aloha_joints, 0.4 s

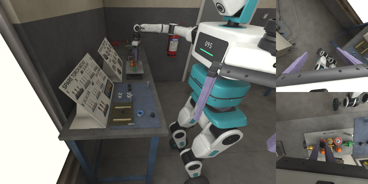R joints 71 83 -68 86 -92 93 -158, 404 -553 120, 0 0 -100, 33 94 0, 22. L joints 155 78 -119 116 -62 115 -89, 306 378 323, 0 0 -100, 76 -65 0, 128. Torso joints 375. Base. Camera 532 523 542, -11 -80 -59, -99 13 1
[2.700, 1.361, -2.073, 2.031, -1.089, 2.011, -1.560, 1.00, 1.236, 1.454, -1.186, 1.507, -1.610, 1.620, -2.758, 0.17, 0.375, 0.000, 0.000, 0.000]

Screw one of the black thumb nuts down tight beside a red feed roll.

[2.699, 1.359, -2.073, 2.031, -1.088, 2.010, -1.559, 1.00, 1.227, 1.453, -1.191, 1.506, -1.610, 1.606, -2.758, 0.14, 0.375, 0.000, 0.000, 0.000]
